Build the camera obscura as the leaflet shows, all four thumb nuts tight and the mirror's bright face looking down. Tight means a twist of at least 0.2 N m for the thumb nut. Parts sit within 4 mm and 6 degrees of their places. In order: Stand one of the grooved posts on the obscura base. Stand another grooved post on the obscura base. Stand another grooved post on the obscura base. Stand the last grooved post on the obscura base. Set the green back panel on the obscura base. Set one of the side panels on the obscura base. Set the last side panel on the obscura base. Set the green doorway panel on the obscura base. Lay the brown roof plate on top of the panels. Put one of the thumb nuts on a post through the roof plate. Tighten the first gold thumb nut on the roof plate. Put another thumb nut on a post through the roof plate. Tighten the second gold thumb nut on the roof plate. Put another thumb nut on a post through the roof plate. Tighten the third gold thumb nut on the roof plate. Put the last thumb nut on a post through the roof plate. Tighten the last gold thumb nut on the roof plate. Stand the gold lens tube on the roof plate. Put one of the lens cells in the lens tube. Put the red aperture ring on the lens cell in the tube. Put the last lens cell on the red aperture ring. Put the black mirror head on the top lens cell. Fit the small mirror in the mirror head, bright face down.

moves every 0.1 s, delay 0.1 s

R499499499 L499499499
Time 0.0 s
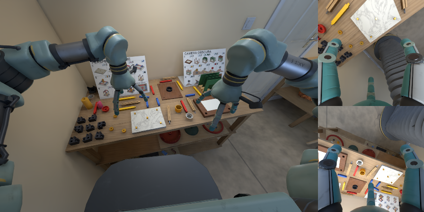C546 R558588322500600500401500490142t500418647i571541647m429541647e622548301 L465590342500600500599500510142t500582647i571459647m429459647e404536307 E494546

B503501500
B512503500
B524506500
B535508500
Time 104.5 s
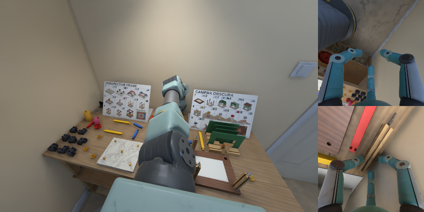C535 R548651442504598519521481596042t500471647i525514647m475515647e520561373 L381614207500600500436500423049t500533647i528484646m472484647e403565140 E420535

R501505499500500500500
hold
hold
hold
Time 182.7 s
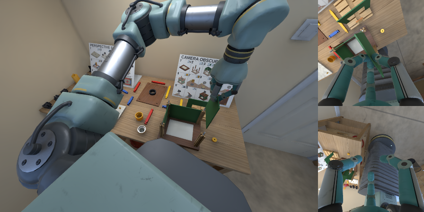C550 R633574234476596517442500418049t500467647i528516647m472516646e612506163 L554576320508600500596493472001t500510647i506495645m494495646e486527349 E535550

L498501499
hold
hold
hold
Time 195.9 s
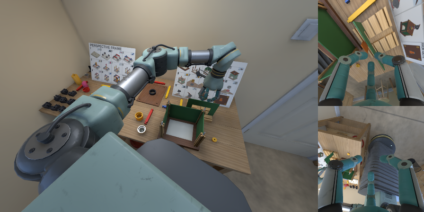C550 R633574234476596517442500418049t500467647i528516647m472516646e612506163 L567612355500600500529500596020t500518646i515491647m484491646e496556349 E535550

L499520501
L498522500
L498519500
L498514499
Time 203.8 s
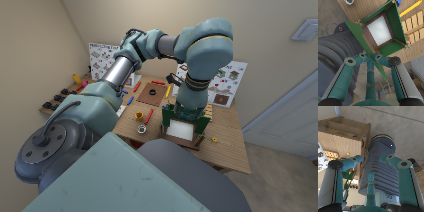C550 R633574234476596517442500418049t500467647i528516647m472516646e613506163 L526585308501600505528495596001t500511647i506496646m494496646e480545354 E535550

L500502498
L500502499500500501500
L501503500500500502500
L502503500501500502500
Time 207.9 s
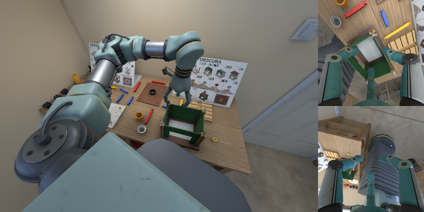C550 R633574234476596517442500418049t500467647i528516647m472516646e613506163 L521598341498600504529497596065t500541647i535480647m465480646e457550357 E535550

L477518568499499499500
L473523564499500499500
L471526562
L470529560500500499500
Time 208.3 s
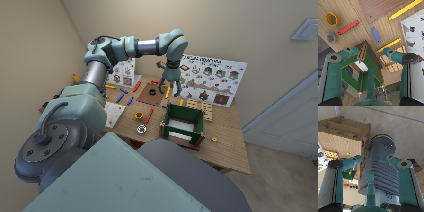C550 R633574234476596517442500418049t500467647i528516647m472516646e613506163 L515604363499600501528499596065t500541647i535480647m465480646e446551356 E535550

L469531559500500499500
L469534556
L468535554500500499500
L468537551
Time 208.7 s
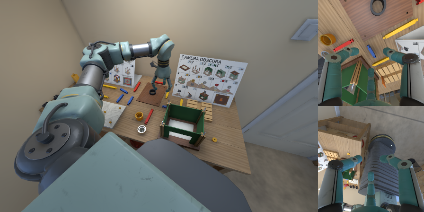C550 R633574234476596517442500418049t500467647i528516647m472516646e613506163 L506613380499600500528500596065t500541647i535480647m465480646e440556355 E535550

L467539549
L467542547
L467543543
L472538534
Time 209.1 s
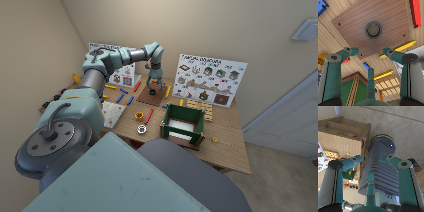C550 R633574234476596517442500418049t500467647i528516647m472516646e613506163 L495628398500600500528500596066t500541647i535480647m465480646e439561355 E535550

L478529524
L487518514
L493509508
L497503503500500500500
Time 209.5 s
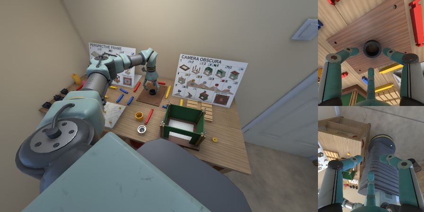C551 R633573234476596517442500418049t500467647i528516647m472516646e613506163 L488638406500600500528500596066t500541647i535480647m465480646e441567355 E535550

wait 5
L500499499
hold
hold
L501506499
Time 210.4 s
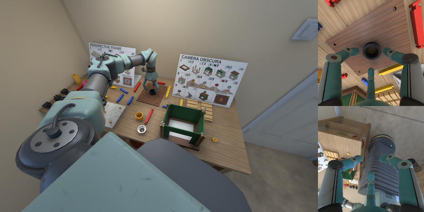C550 R633573234476596517442500418049t500467647i528516647m472516646e613506163 L488638407500600500528500596066t500541647i535480647m465480646e442567355 E535550

L502513499
L502520499
L501521500
L500519500
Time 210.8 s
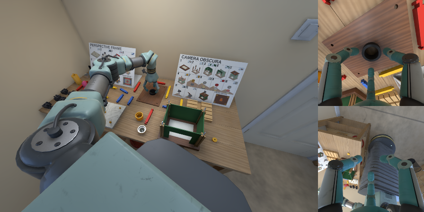C550 R633573234476596517442500418049t500467647i528516647m472516646e613506163 L488642407500600500528500596066t500541647i535480647m465480646e443569355 E535550

L500514500
L500509499
L500505499
hold
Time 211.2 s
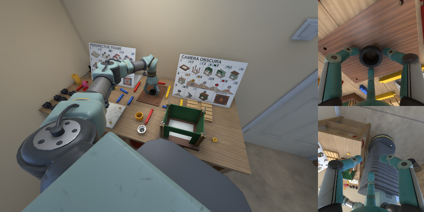C551 R633574234476596517442500418049t500467647i528516647m472516646e613506163 L489648407500600500528500596066t500541647i535480647m465480646e445572354 E535550

hold
hold
Lt500495500i496502500m503502500
Lm504502500
Lt500494500i495503500
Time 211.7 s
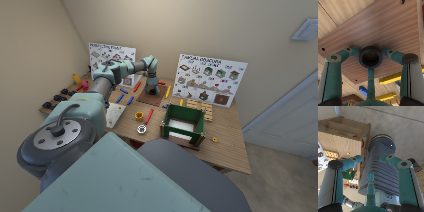C550 R633573234476596517442500418049t500467647i528516647m472516646e613506163 L489648407500600500528500596064t500540647i535480647m465480646e445573354 E535550

Lt500494500i495503500m504502500
Lt500497500i499501500m504502500
Lt500500499
Lt500500499m504502500
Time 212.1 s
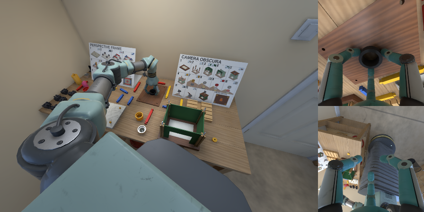C550 R633573234476596517442500418049t500467647i528516647m472516646e613506163 L489648407500600500528500596055t500535647i531482647m469482646e445573354 E535550

L499496499m504502500
L499491499m504502500
L499483499i498501500m500501500
L499475499t500491497i488507496m510506496
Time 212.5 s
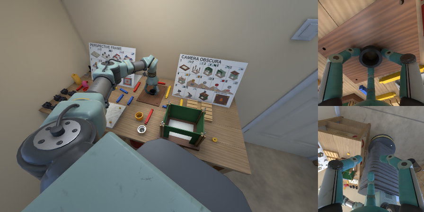C551 R633574234476596517442500418049t500467647i528516647m472516646e613506163 L489647407500600500528500596053t500536647i532482647m473484647e445573354 E535550

L499471499t500482494i478513491m520511491
L500472498t500479493i474515488m525514488
L500479499t500483494i480512490m520511490
Lt500508505i509495507m491495507
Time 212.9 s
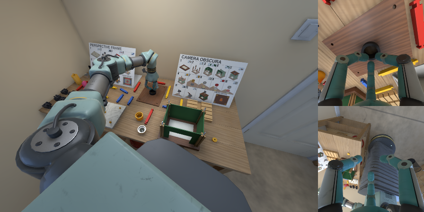C550 R633573234476596517442500418049t500467647i528516647m472516646e613506163 L489639407500600500528500596008t500517640i509495638m493496638e443568355 E535550

Lt500508507i510494510m490494510
Lt500507506i508494508m492494508
Lt500497502i500499503m499499503
Lt500489500i496502500m503502501
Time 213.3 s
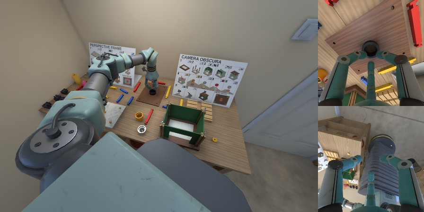C551 R633574234476596517442500418049t500467647i528516647m472516646e613506163 L489637407500600500528500596024t500522647i517490646m485492646e443567355 E535550

Lt500493500i499500500m499499501
L500501499t500509500i508496500m490494500
L499503500t500521500i516491500m483490500
Lt500524500i519489500m480489500
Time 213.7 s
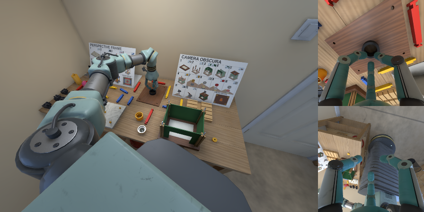C550 R633574234476596517442500418049t500467647i528516647m472516646e613506163 L489637407500600500528500596027t500521647i519489647m482489647e443567355 E535550

L499502500
hold
hold
hold
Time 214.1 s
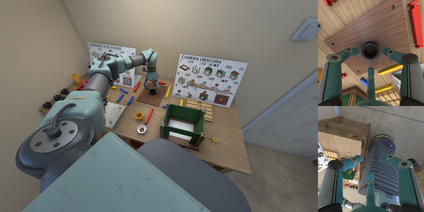C551 R633573234476596517442500418049t500467647i528516647m472516646e613506163 L489638408500600500528500596064t500540647i535480647m466480647e443567355 E535550

hold
L499506499
L498514499
L498521499
L498522500
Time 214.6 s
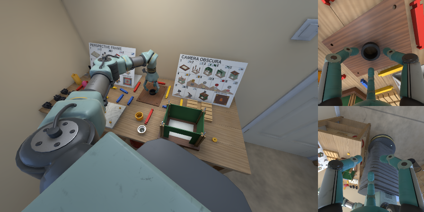C550 R633574234476596517442500418049t500467647i528516647m472516646e613506163 L489641408500600500528500596066t500541647i536479647m464480647e443568355 E535550

L499519499
L499514499
L499509499
hold
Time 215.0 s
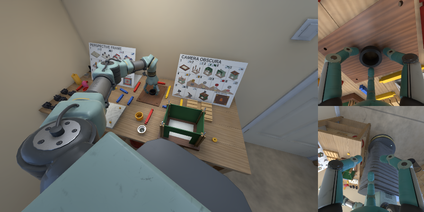C551 R633574234476596517442500418049t500467647i528516647m472516646e613506163 L488648408500600500528500596066t500541647i536479647m464480647e445572355 E535550

L499501499
hold
Lt500495500i496502500m504502500
Lt500494500i496503500m505503500
Lt500494500i496503500
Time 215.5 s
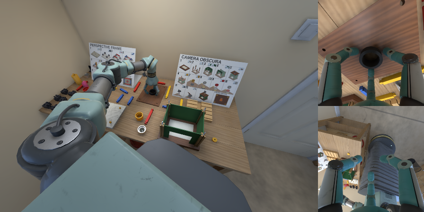C550 R633574234476596517442500418049t500467647i528516647m472516646e613506163 L488648408500600500528500596065t500540647i535480647m465480647e445573355 E535550

Lt500494500i495503500m505503500
Lt500499500i495502500m505503500
L499496499i495502500m505503500
L500492498i500500499m505503500
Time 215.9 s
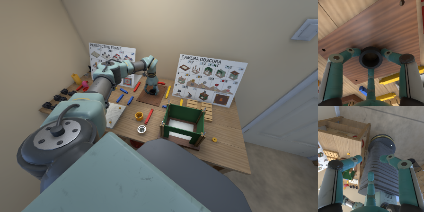C550 R633574234476596517442500418049t500467647i528516647m472516646e613506163 L488648408500600500528500596054t500535647i531482647m470483647e445573355 E535550

L500483499t500492498i494504498m507503498
L500475500t500483495i484510494m516508493
L500470500t500476491i473516488m525513487
L500471499t500476491i471518486m525515487
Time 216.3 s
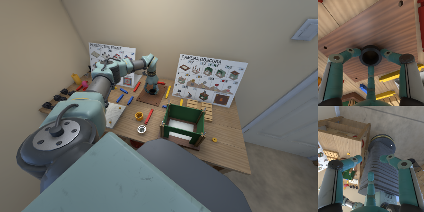C551 R633573234476596517442500418049t500467647i528516647m472516646e613506163 L488645408500600500528500596050t500534647i530482647m473485647e444571354 E535550

L500478499t500477491
hold
Lm524514488
Li472519486
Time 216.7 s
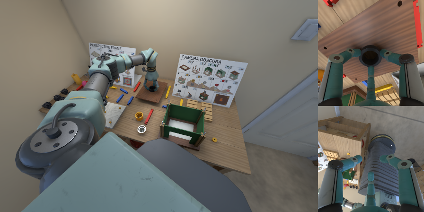C550 R633573234476596517442500418049t500467647i528516647m472516646e613506163 L489638408500600500528500596049t500532646i530482646m474485646e443567355 E535550

hold
hold
L500489494
L501478488500502499500
L502462479500506498500
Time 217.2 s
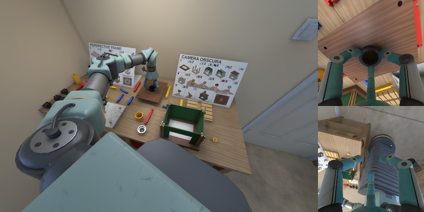C551 R633573234476596517442500418049t500467647i528516647m472516646e613506163 L489637407500600500528500596049t500532646i530482646m474485646e442567355 E535550

L503451471500510497500
L504445464499516496500i472520486m525513488
L505444460499521495500
L508445456499527494500
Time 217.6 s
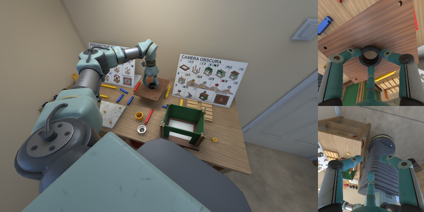C551 R633573234476596517442500418049t500467647i528516647m472516646e613506163 L490622398503600500539499592049t500532646i530482647m475485646e435560354 E535550

L510447453499531494500
L515451449500534494500i473519486m524513488
L519457447501536495500
L524464444502536496500
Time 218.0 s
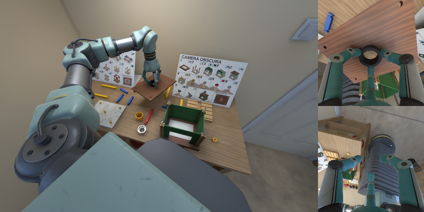C551 R633573234476596517443500418049t500467647i528516647m472516646e613506163 L494606383509600498568496574049t500532646i530482646m475485646e427553351 E535550

L527471444503535498500
L531478443503532499500
L533483443503530500500
L536487442503529501500
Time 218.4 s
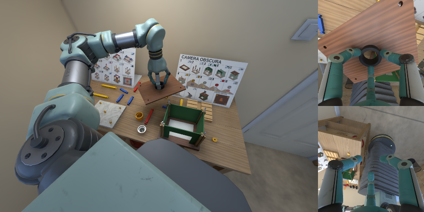C550 R633573234476596517443500418049t500467647i528516647m472516646e613506163 L503597365511599497590492542049t500532646i530482646m475485646e428548351 E535550

L538490443504528502500
L540492443504527503500
L540495443504526503500i473520486
L540497444503525504500
